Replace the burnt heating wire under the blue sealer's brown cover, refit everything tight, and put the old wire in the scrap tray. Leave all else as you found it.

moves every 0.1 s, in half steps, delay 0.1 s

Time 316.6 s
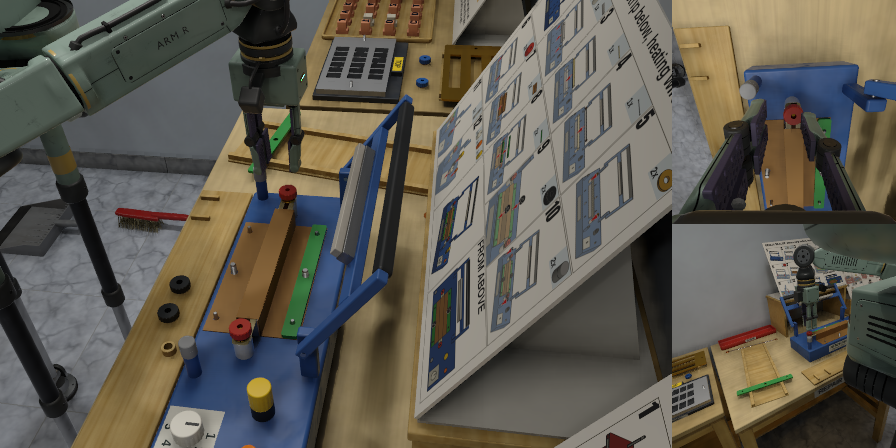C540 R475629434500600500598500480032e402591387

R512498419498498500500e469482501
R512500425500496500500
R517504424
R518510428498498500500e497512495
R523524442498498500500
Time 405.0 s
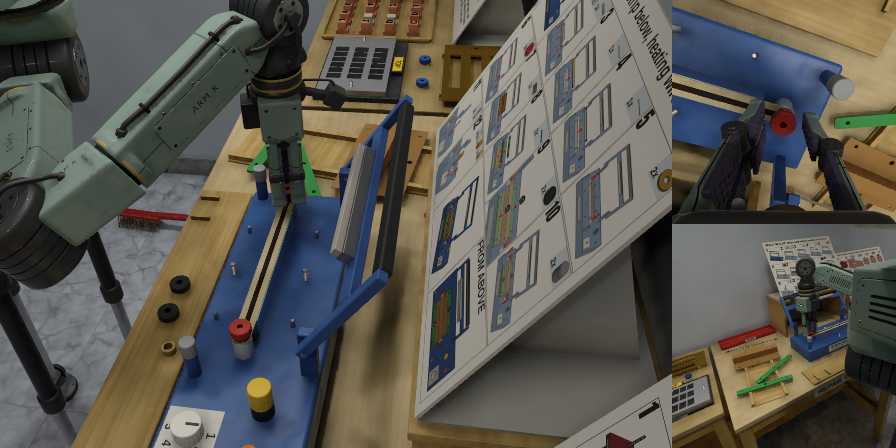C540 R477639434500600500490500599035e413617385

R500500500500560500500
R500500498500560498500
R500500498500560498500
R500500500500560500500
R500500502500562500500
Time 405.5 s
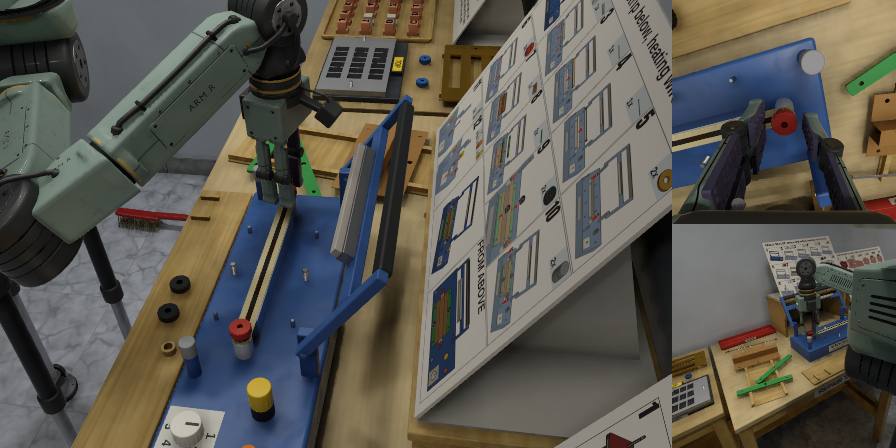C540 R477639434501600500546500589035e412616385

R500500500498562500500
R500500500498560500500
R502500500500560500500
R502500500500560500500
R500500500500562500500
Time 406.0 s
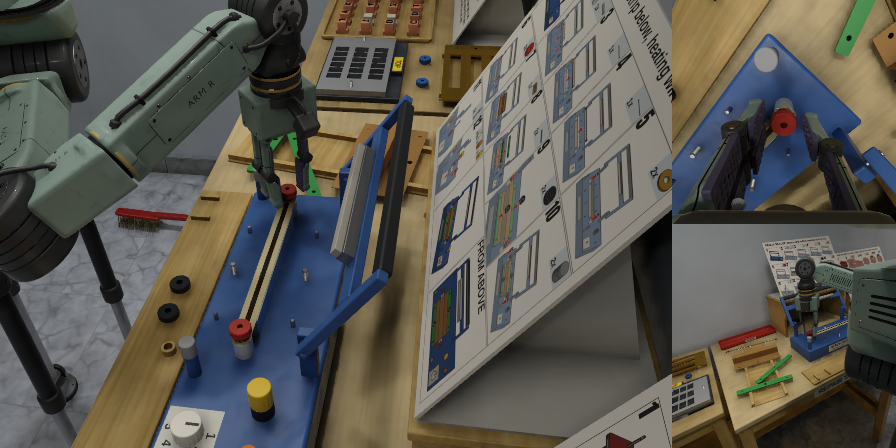C540 R478639434500600499587500549035e411613384

R498500500500560500500
R500500500500560498500
R500500500500562498500
R500500500500562500500
R500500500500560500500
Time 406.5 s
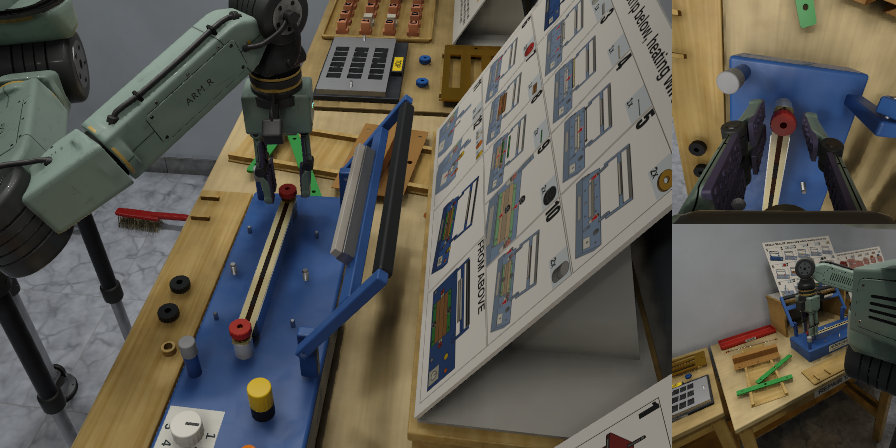C540 R478639434501600499600499492035e410611384

R500500500500560500500
R498500498500562500500
R500500498500560500500
R500500500500560500500
R500500502500560500500
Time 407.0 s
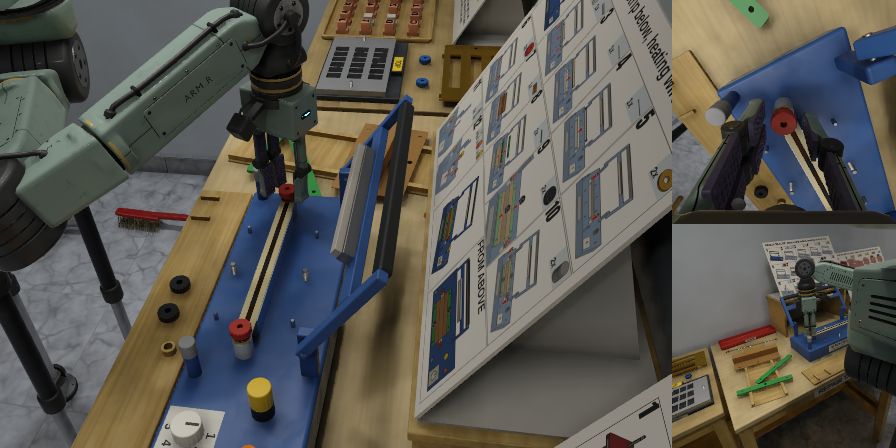C540 R477639434500600499579499439035e410609384

R500498500500560498500
R500498500500562498500
R500500500500562500500
R502500500500546500500
R502500500500522500500
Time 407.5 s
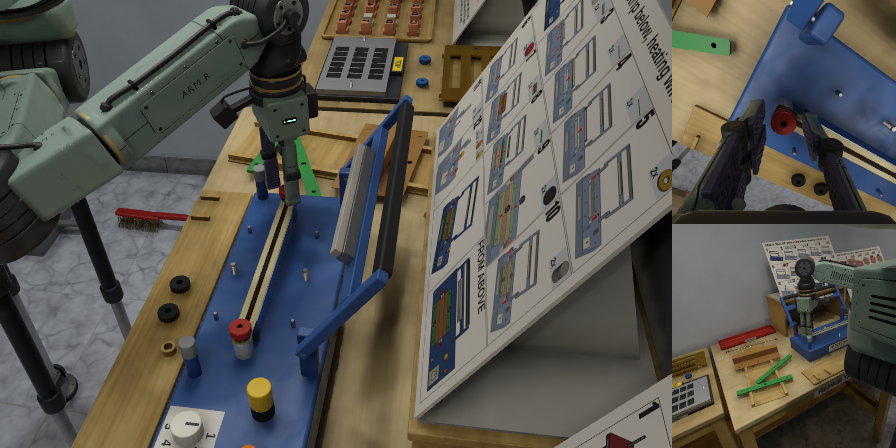C540 R477638434500600499532499405035e409606384

hold
hold
hold
R498500500
hold
hold
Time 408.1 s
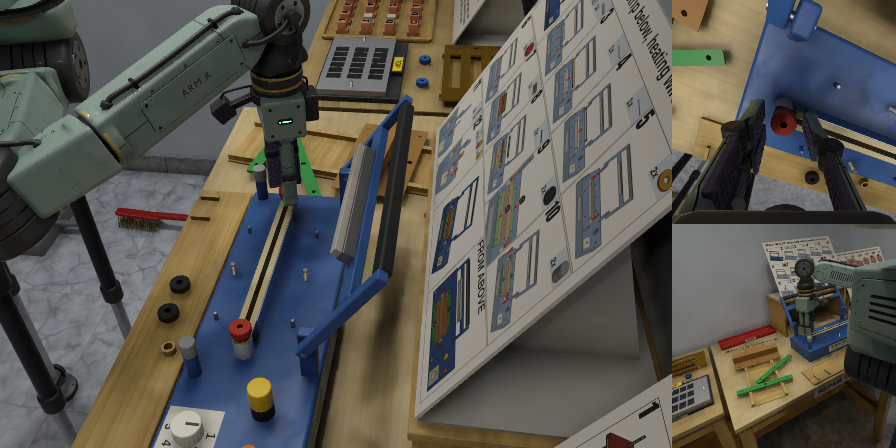C540 R477638434500600499523499403035e409606384

hold
R500500500500500500464
hold
hold
hold
hold
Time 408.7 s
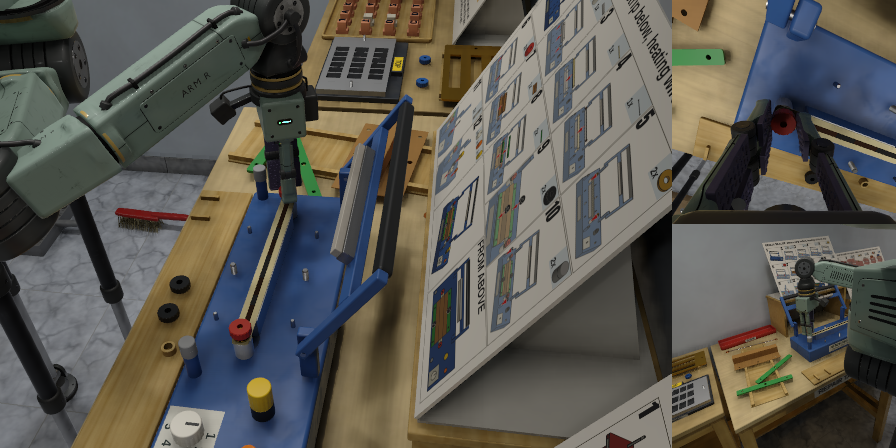C540 R477638434500600499523499403023e408606384

hold
hold
hold
hold
hold
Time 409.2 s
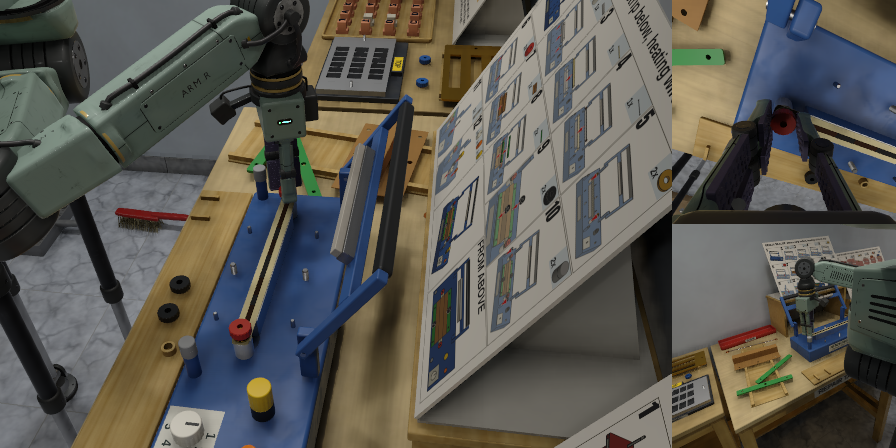C540 R477638434500600499523499403022e408606384

hold
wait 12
R500500500500482500500
R500500500500450500500
R502500500500430500500
R502500500500422500500
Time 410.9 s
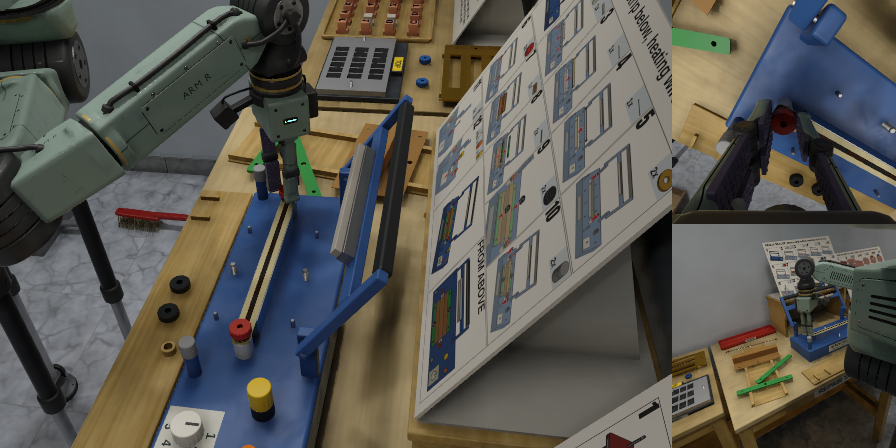C540 R477638434500600498546499411022e409607384

R500500500500422502500
R500500500500422502500
R500500500502422500500
R500500500502420500500
R500500500500420502500
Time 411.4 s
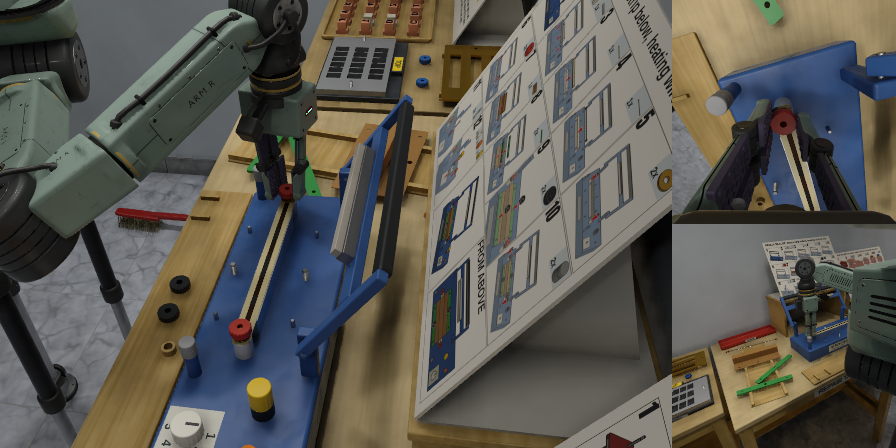C540 R478638434501600499594499466022e411614384

R500500500500422502500
R500500500500424502500
R500500500500422502500
R500500500500420502500
R500500500500420502500
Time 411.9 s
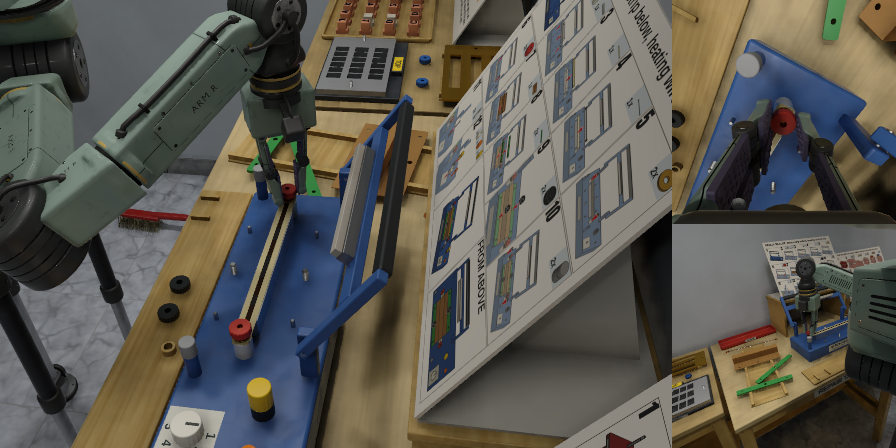C540 R478638434501600499592499539022e413618385

R500500500500422502500
R500500500500422502500
R500500500500422502500
R500500500500422502500
R500500500500422502500
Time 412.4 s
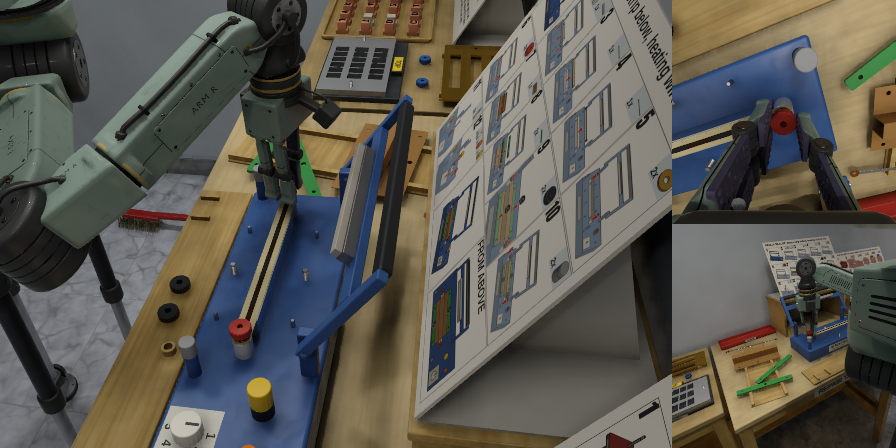C540 R478638434501600500541500591022e413619385

R500500500500420502500
R500500500500422502500
R500500500500440502500
R500500500500470500500
hold
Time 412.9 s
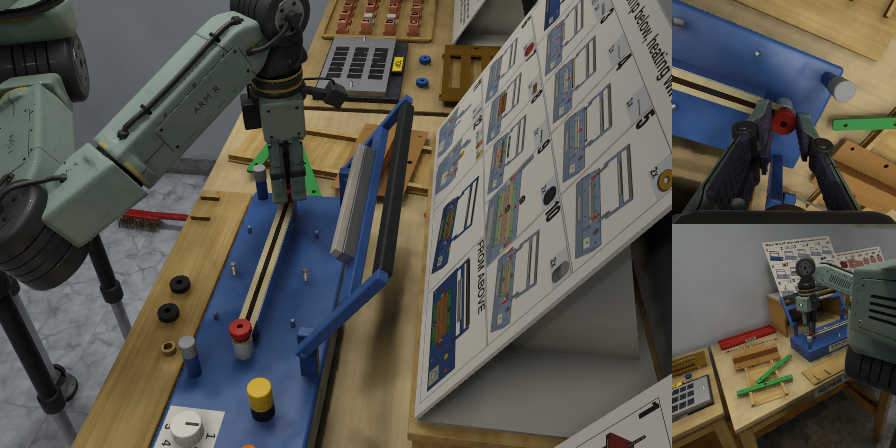C540 R478638434500600500478500598022e413618385

hold
R500500500500500500500
hold
R500498500e493488496
hold
R500500500e500504500
hold
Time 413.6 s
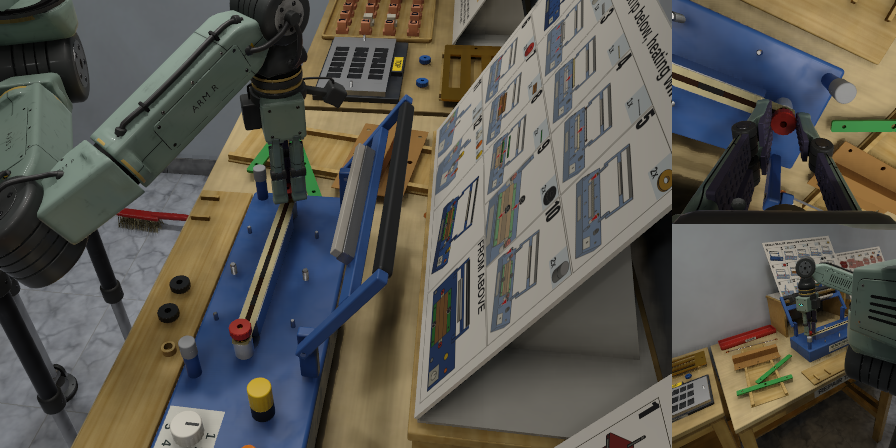C540 R478638434500600500477500597022e413617385

hold
hold
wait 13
R500500500500500500515
R500500500500500500513
hold
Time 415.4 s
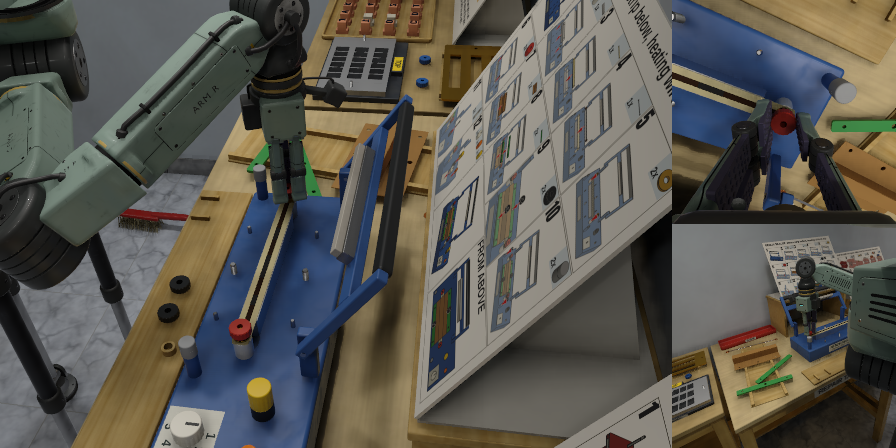C540 R478638434500600500477500597023e413617385

hold
hold
hold
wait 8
R500500500500512500500
R500500500500536500500
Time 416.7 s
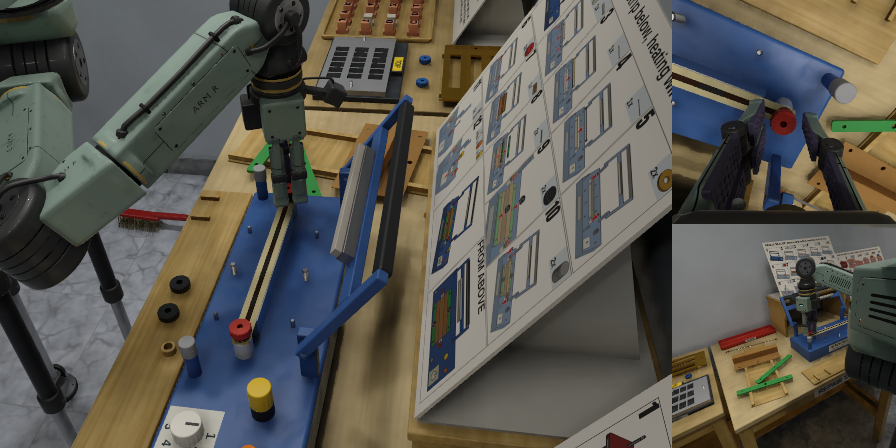C540 R478638434500600500478500598036e413618385

R500500500500554500500
R500500500500560500500
R500500500500562500500
R498500500500560500500
R498500498498560498500
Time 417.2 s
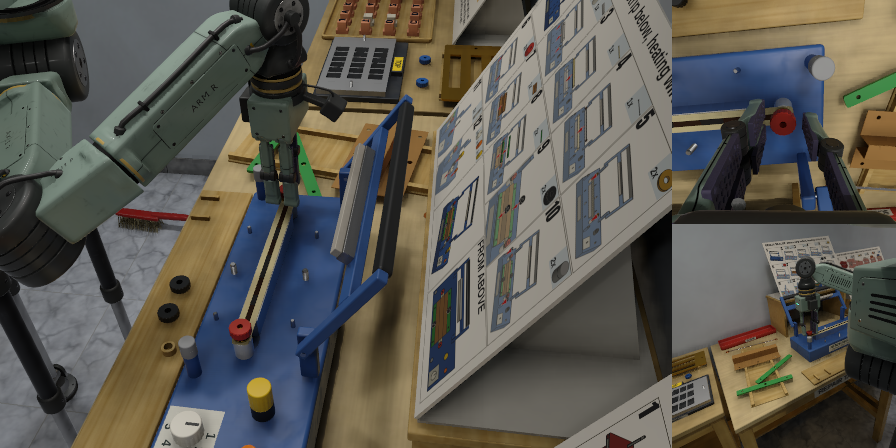C540 R478638434500600500530500595035e412616385

R500500498498560498500
R502500500500562500500
R502500502500560500500
R500500500500560500500
R498500500500562500500
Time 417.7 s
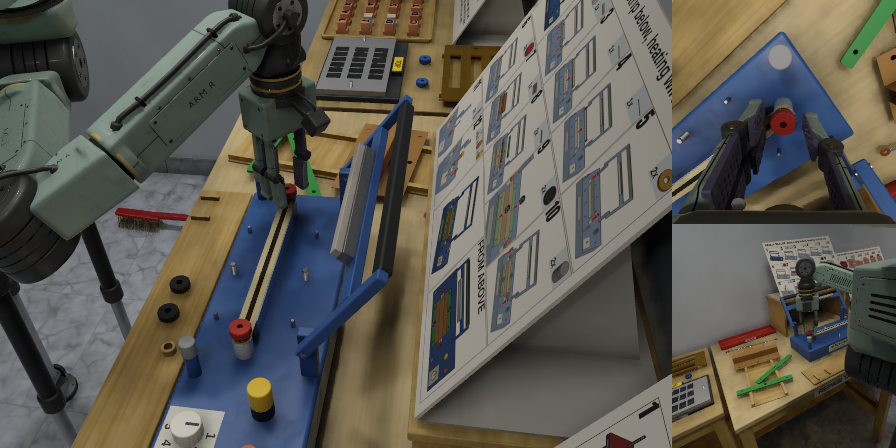C540 R478638434501600499577500564035e412614384

R500500500500560500500
R500500500500560500500
R500500500500562498500
R500500500500562498500
R500500500500560500500
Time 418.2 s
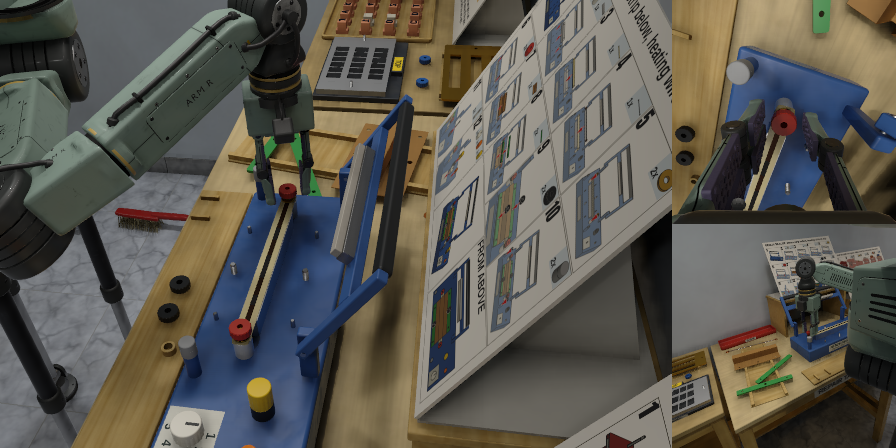C540 R477638434501600499599499510035e411613384

R500500498500560500500
R500500500500560500500
R500500500500560500500
R500500500500560500500
R500500500500560500500
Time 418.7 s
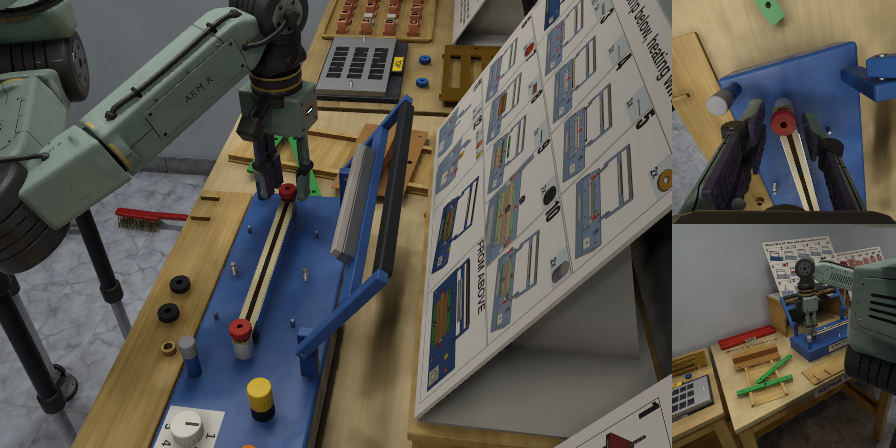C540 R478638434500600499589499455035e410610384

R500500500500562500500
R500500500500562500500
R500500500500562500500
R500498500500560498500
R500498500498560498500
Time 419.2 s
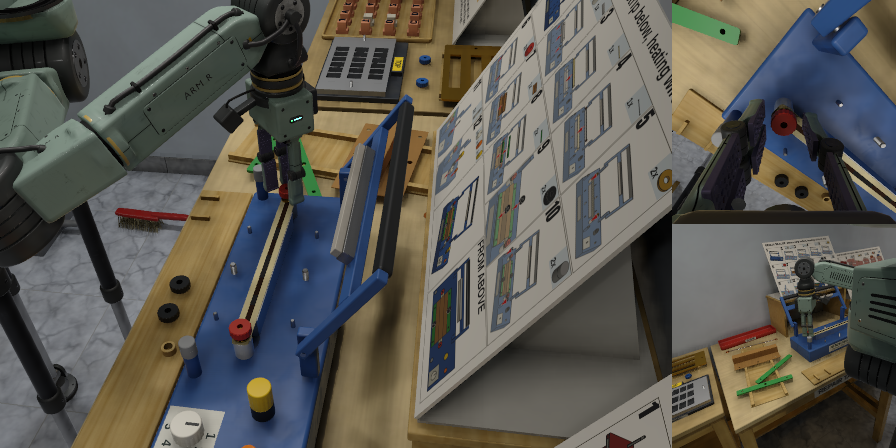C540 R478638434500600498549499413035e409608384

R500500500500550500500
R500500500500524500500
R500500500
hold
hold
hold
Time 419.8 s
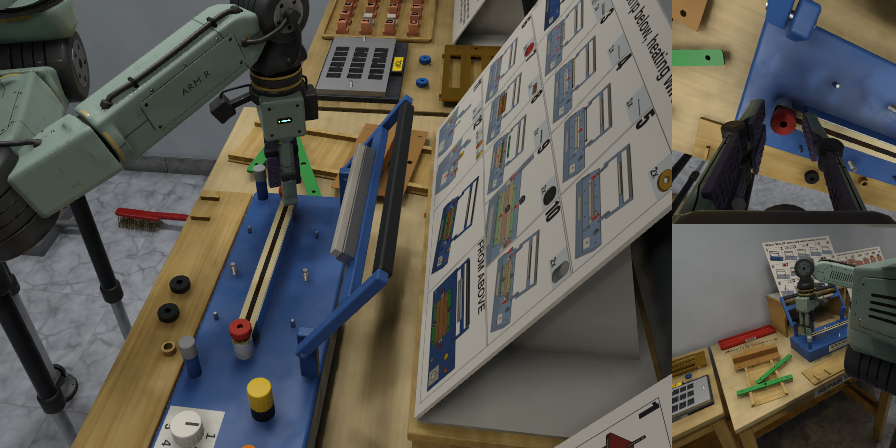C540 R477638434500600498523498403035e409606384

hold
hold
R500500500500500500464
hold
hold
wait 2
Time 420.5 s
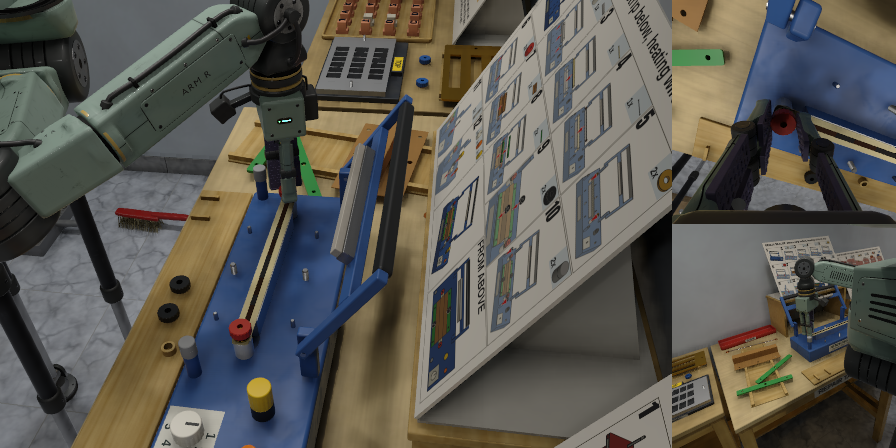C540 R477638434500600498523498403023e409606384

hold
hold
hold
hold
hold
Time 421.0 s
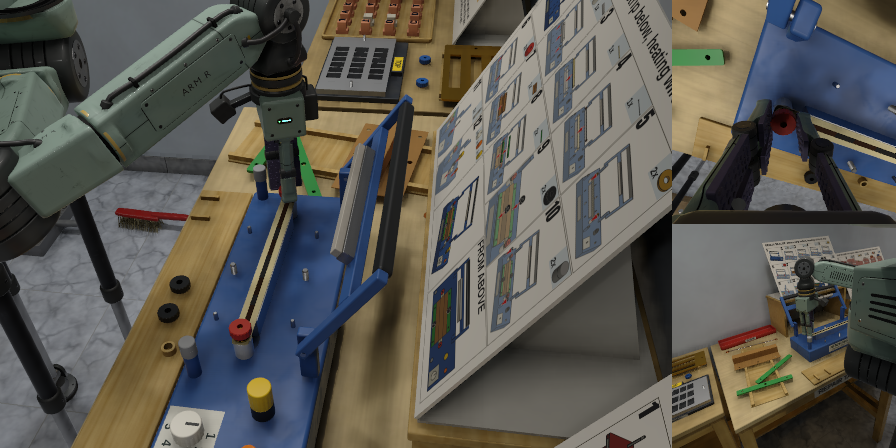C540 R477638434500600498523498403022e409606384

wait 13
R500500500500486500500
R500500500502454500500
R500500500502428502500
R500500500500422502500
R500500500500424500500
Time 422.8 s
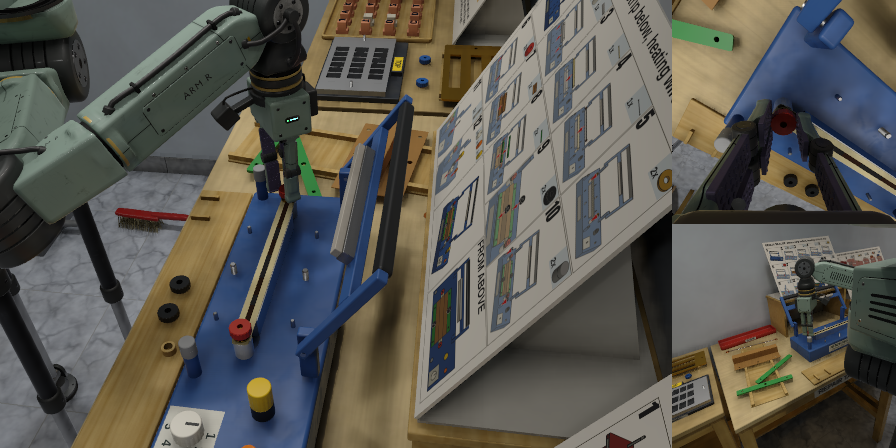C540 R478638434500600498552498415022e410609384

R500500500502424500500
R500500500500420502500
R500500500500420502500
R500500500500420502500
R500500500500420502500
